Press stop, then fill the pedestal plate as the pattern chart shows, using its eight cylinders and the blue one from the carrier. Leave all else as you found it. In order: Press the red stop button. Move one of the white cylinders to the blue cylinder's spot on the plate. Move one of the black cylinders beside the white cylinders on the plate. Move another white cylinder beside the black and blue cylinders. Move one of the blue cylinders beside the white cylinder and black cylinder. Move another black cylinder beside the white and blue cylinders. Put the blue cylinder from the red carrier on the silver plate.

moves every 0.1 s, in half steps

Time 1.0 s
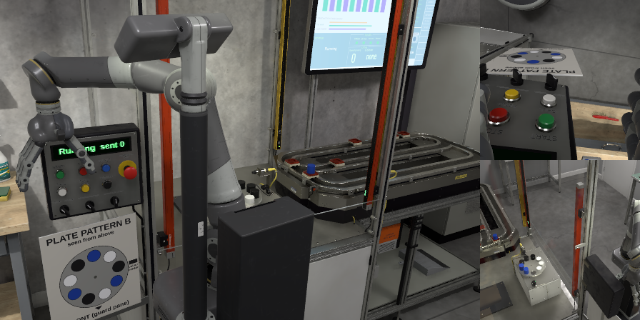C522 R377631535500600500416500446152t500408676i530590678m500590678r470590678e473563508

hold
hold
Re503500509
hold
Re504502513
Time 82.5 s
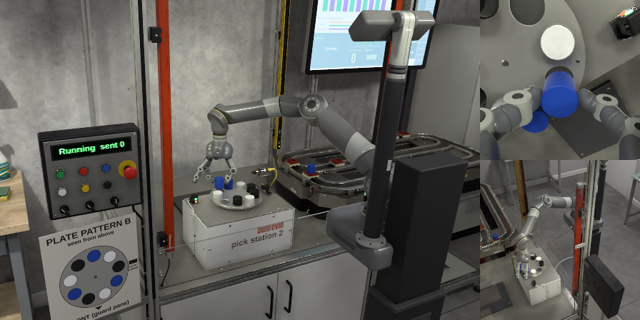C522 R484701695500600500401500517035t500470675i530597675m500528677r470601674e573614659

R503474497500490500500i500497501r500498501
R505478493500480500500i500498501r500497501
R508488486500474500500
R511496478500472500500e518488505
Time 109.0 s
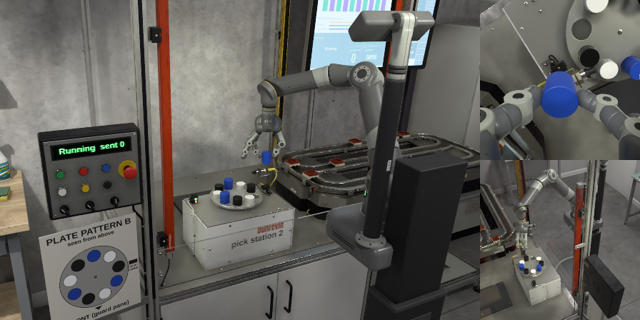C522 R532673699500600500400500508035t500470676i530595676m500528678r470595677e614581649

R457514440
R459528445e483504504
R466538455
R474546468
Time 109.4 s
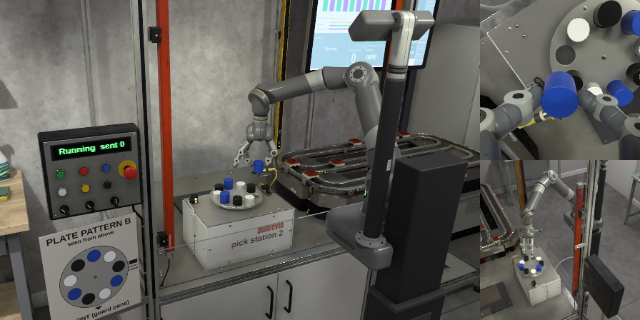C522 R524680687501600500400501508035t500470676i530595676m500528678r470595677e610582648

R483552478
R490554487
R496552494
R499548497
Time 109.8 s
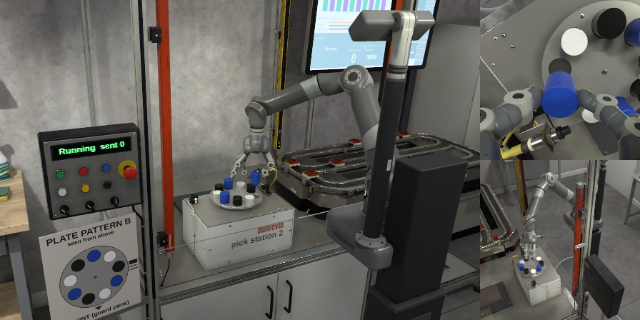C522 R522692685501600500400501508035t500470676i530595676m500528678r470595677e607585652

R500542500
R502540501
R502538501
R501534498
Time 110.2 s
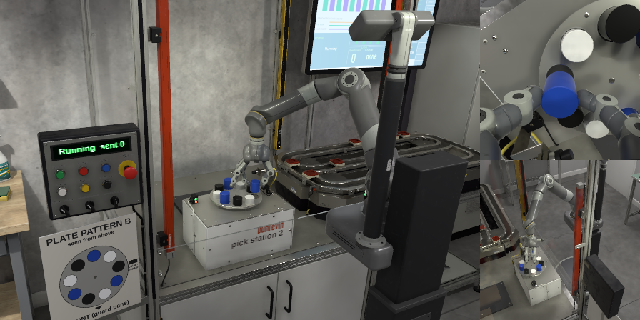C522 R522700685501600500400501508035t500470676i530595676m500528678r470595677e605588655

R501530498
R501520498
R501508498
hold
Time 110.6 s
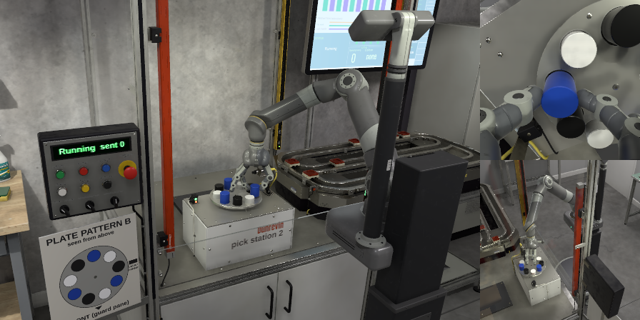C522 R522705685500600500400500508035t500470676i530595676m500528678r470595677e604590656

hold
hold
R501502503
R500504504
R501504503
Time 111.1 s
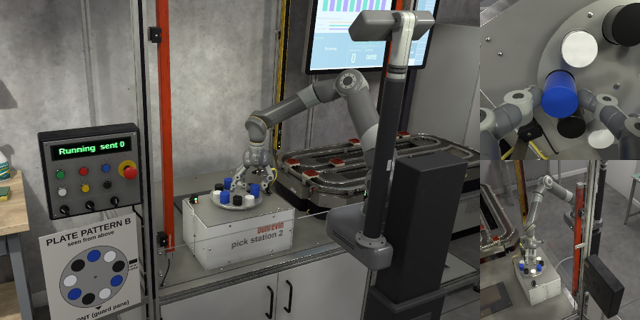C522 R522705685500600500400500508035t500470676i530595676m500528678r470595677e604590656

R500506500
R500506500
R499506502e503508508
R499506502
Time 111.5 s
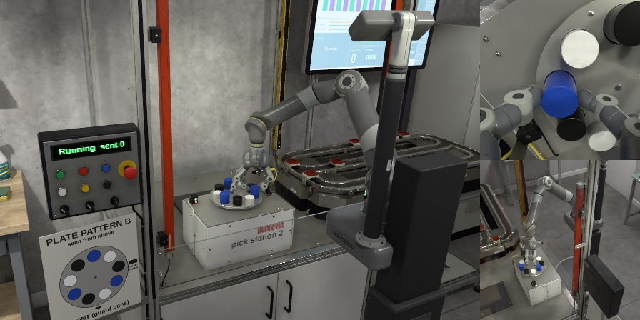C522 R522707685500600500400500508035t500470676i530595676m500528678r470595677e604591657

R502504501
hold
hold
R500500500
hold
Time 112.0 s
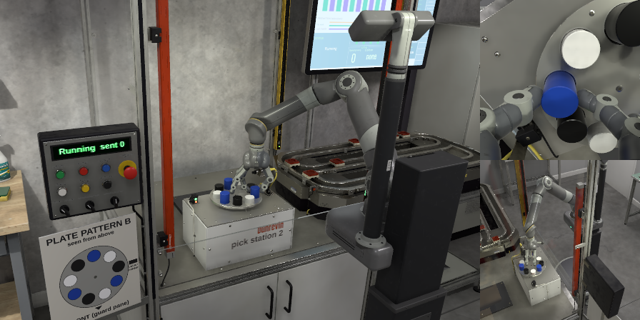C522 R522708685500600500400500508035t500470676i530595676m500528678r470595677e604592658

Rt500507498m500490498
Rt500503499m500496499
Rt500499500m500501500
Rt500498500m500502500
Rt500496500m500503500
Rt500496500m500504500
Rt500491500i500514492m500508500r500515492
Rt500493500i500520489r500520488
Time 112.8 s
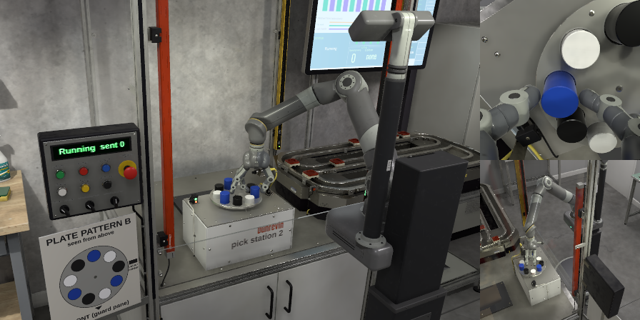C522 R522708685500600500400500508044t500465676i530595676m500532678r470595676e604592658

Ri500520488r500521487
Ri500517488r500515489
Ri500511491r500511491
Rr500507494
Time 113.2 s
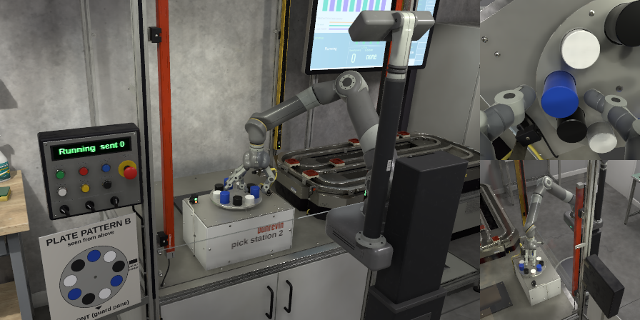C522 R522708685500600500400500508055t500460676i530621660m500538678r470620661e604592658

Ri500504497
Rr500502498
Rr500501499
hold
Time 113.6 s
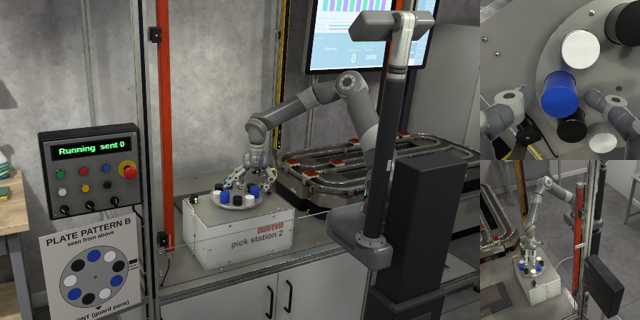C522 R522708685500600500400500508055t500460676i530625657m500538678r470624657e604592658

Re510510513
Re520522527
Re524530533
Re524532533
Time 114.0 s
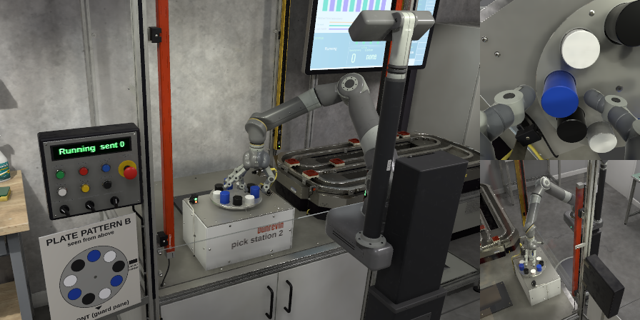C522 R522707685500600500400500508055t500460676i530625657m500538678r470624657e608596662

Re522534532
Re523534530
R500498500t500494500m500506500e518532526
R500486500t500486500m500514500e511512511
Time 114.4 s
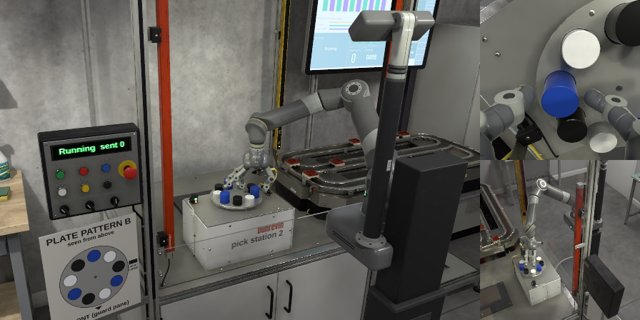C522 R522707685500600500400500508056t500459676i530625657m500538678r470624657e613603669

R500474500t500478500m500522500e506494496
R501466498t500473500m500526500
R501462498t500475500m500527500
R501456498t500479500m500522499
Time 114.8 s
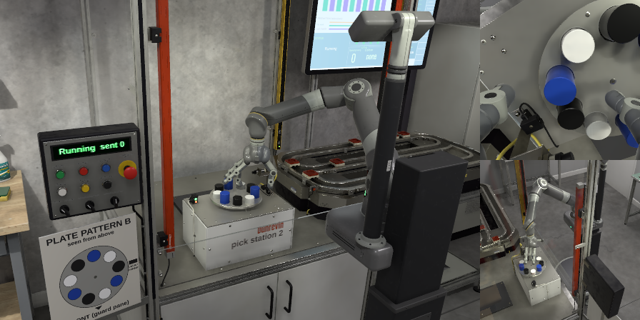C522 R522700685500600500400500508112t500433676i530625657m500568679r470624657e614600667

R504454495m500513499
R509450488t500491500
R516446481t500493499e522472481
R528452468
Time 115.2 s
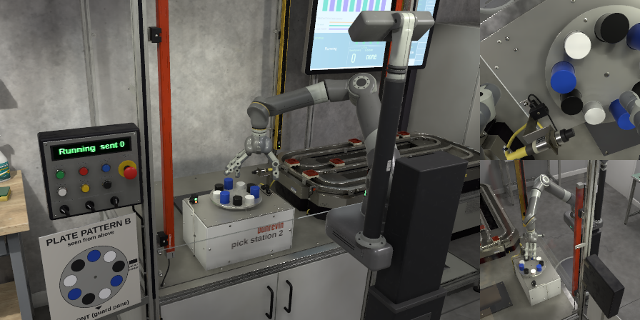C522 R524689683500600500400500508138t500419676i530625657m500580678r470624657e617594663

R535460460500498500500t500498499
R538464457500494500500
R541466456498490499500
R543468456498490499500e541474471
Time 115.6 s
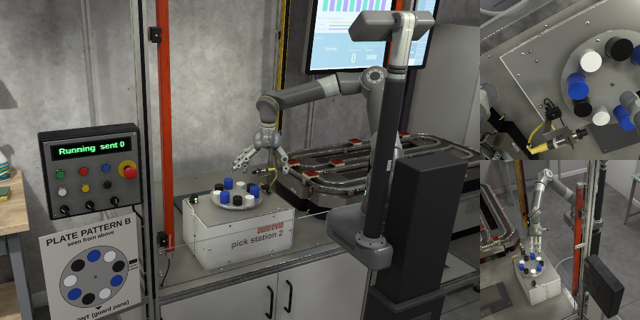C522 R532681673499600501400499504140t500417676i530625657m500580678r470624657e626586655

R545472457499490497500e543476472
R549476457499488497500e546478471
R551480458498488499500
R554484461498490499500
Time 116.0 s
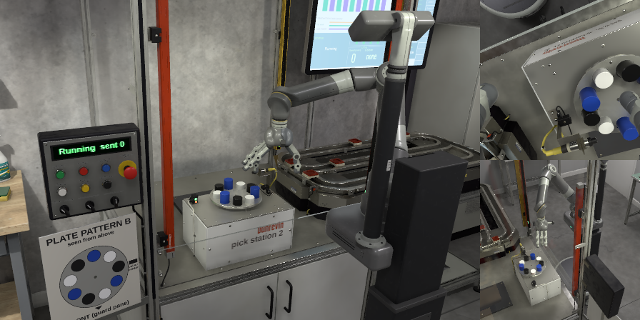C522 R543675664499600501400499495140t500417675i530625657m500580678r470624657e637581648

R555486463498490499500
R554486465499490497500
R557486464499490497500
R558486462498488499500
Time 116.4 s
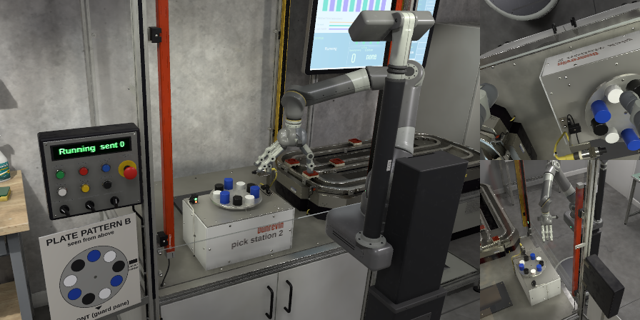C522 R555672655500600501401500487140t500417675i530625657m500580678r470624657e650578641

R558486462498488499500e562512483
R555484463499490497500e559516486
R552484465499490497500e555516485
R551484464499488497500e553516484
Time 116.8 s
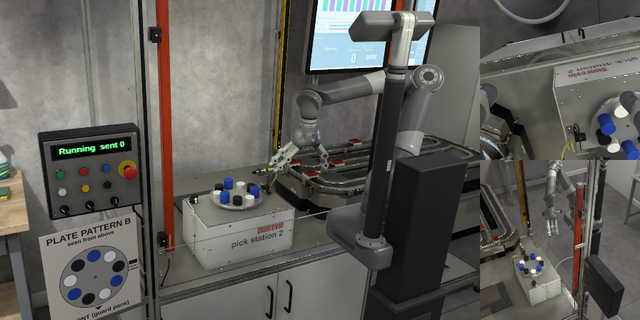C522 R567669647499600501402500478140t500417675i530625657m500580678r470624657e664581636

R547486467498490499500e550518487
R543488472498490499500
R540490475499488497500
R537492476499488497500
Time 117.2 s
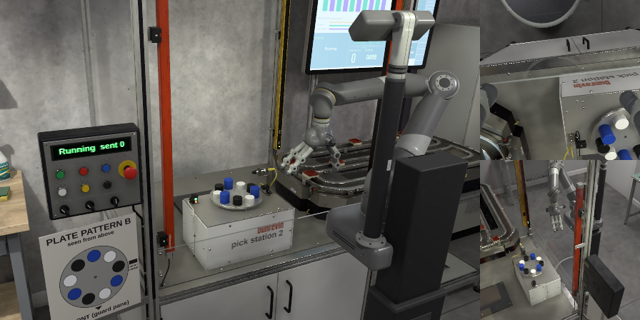C522 R577666640499600501405500470140t500417675i530625657m500580678r470624657e675586633

R532492478498490499500
R526494482498490499500
R520498486499490497500
hold
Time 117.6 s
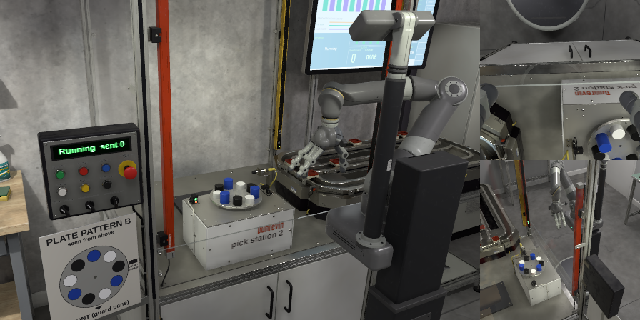C522 R583665636500600501407500462140t500417675i530625657m500580678r470624657e682590632

R501498498
hold
hold
hold
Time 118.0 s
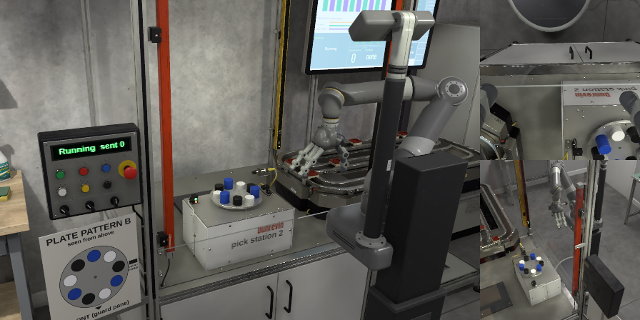C522 R583665636500600500408500462140t500417675i530625657m500580678r470624657e681590632

hold
hold
hold
hold
